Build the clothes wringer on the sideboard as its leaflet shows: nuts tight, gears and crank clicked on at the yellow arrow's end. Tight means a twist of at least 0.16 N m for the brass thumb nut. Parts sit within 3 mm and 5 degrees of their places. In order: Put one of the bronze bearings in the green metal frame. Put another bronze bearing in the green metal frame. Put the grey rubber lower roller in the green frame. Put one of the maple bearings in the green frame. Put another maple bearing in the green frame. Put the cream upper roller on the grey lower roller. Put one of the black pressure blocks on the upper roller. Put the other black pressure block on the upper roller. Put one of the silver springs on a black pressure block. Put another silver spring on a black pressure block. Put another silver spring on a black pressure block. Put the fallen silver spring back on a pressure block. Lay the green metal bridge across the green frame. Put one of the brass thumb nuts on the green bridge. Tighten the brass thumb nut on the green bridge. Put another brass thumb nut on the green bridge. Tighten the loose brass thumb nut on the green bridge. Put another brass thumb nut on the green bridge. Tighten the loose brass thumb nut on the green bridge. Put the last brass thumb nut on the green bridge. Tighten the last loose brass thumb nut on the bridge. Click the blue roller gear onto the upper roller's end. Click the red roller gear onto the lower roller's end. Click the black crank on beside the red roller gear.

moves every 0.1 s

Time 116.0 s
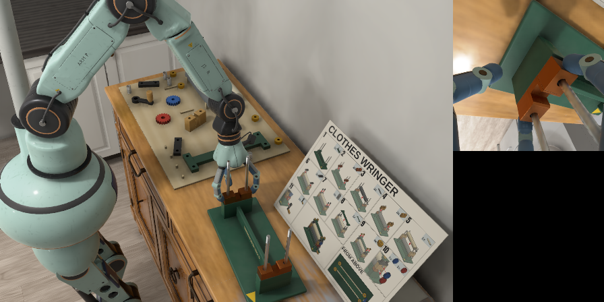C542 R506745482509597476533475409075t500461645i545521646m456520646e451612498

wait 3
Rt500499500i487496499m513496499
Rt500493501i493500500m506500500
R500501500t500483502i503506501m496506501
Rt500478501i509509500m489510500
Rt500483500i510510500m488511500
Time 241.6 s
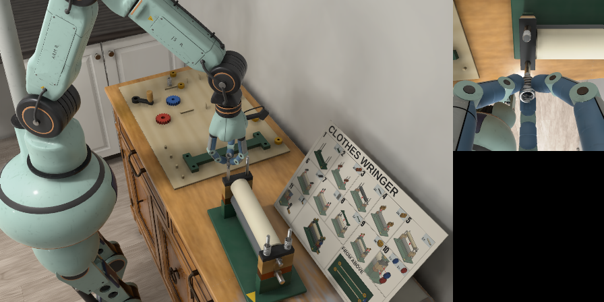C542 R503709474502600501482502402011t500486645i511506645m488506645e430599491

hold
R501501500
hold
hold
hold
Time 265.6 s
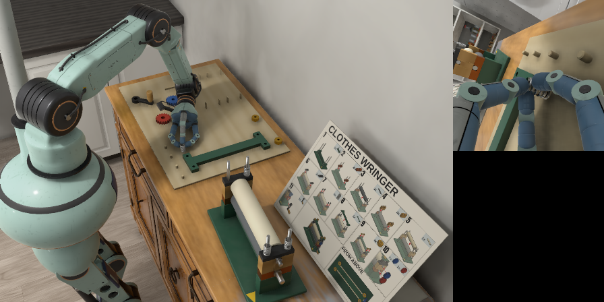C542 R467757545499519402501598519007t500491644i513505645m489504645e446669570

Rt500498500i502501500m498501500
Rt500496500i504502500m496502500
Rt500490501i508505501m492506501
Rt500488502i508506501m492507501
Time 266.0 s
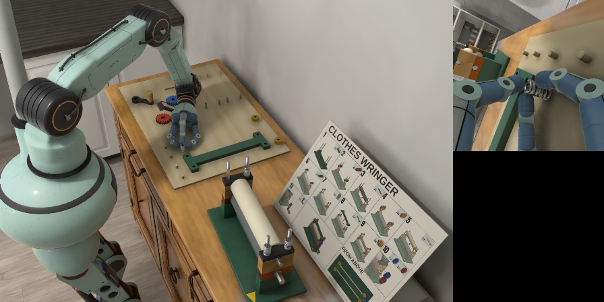C542 R467757544499520402501598519020t500484645i518508645m484507645e446669570

Ri504504501m494506501
Rt500495501
Rt500498501i500501501m499502501
hold
hold
Rt500499500
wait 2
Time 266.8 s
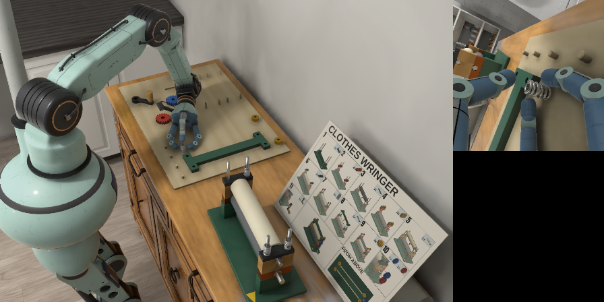C542 R467757544499520402501598520032t500476647i521512647m480512647e446669570

R500488499503500499500
R500477499508501497500
R500478499519503492500
R500484497529505487500i499500500
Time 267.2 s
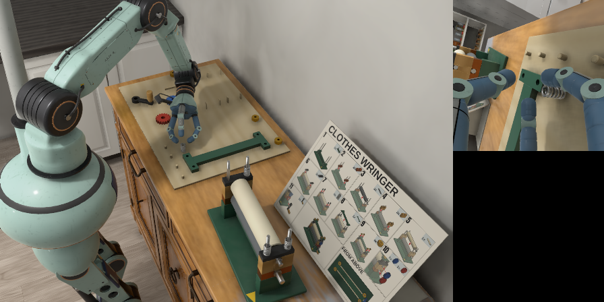C542 R467750544499539408510592538032t500476647i521512647m480512647e444654567

R500488496535508485500
R500490496537511486500t500501500
R500490496537513488500
R501490496537514489500i498499500m501499500
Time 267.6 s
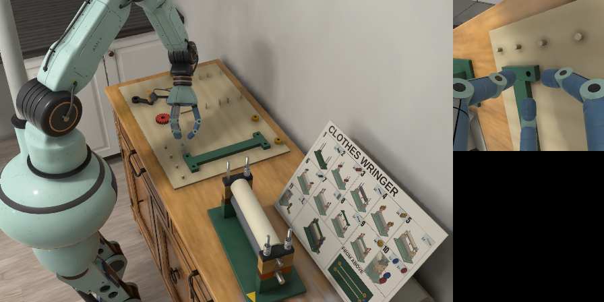C542 R467747543499581442536555576031t500477646i520512647m480512647e440624548

R500491495537515491500i499500500
R499493495537515494500i500501500
R500498496534514496500i501500500
R501504496527512498500i501500500
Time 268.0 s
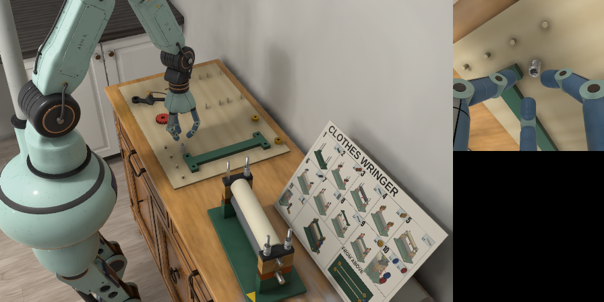C542 R467746542500599489557509582030t500477646i520512647m480511647e434607527

R502511497517508499500m500501500
R502514499
R501510501
hold
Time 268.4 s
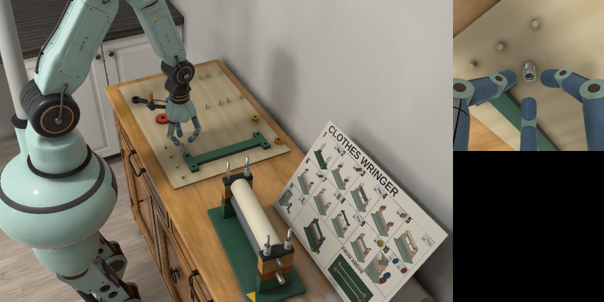C542 R467750542500600499560501580030t500477646i520511647m480512647e437608523

hold
hold
R500512500501500500500
R501522500
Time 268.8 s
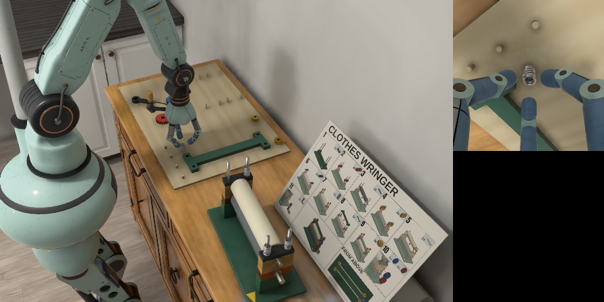C542 R467753542500600500560500580030t500477646i520511647m480512647e439609524

R501522500
R500515500t500506500i495497500m505496500
R499507500t500503500i498499499m502498499
Rt500505498i493496497m506496497
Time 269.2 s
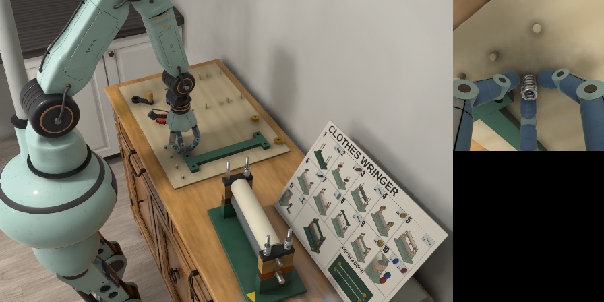C542 R467759542500600500560500580023t500481646i517510646m483510646e444614527

Rt500505500i495497500m504497500
Rt500504501i497499501m502499501
Ri498499501m501499501
R500501500t500499500i496498500m504498500
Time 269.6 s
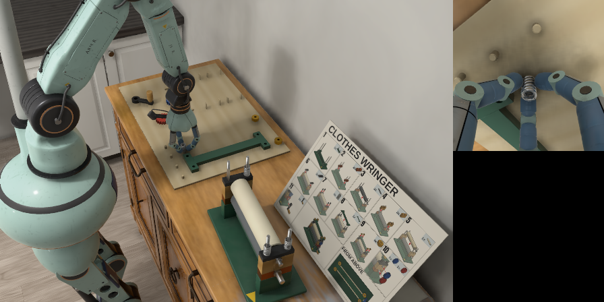C542 R467759542500600500560500580016t500484647i514508647m486508647e444614527

hold
Rt500503499i498499499m502499499
Rt500509497i494496496m505497497
Rt500513495i490494493m509494494
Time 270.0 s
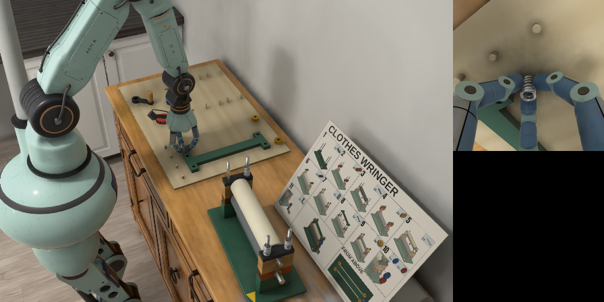C542 R467759542500600500560500580012t500486646i512507646m488507646e444614527

Rt500512495i488492493m511493493
Rt500510495
R500498500
R500491499
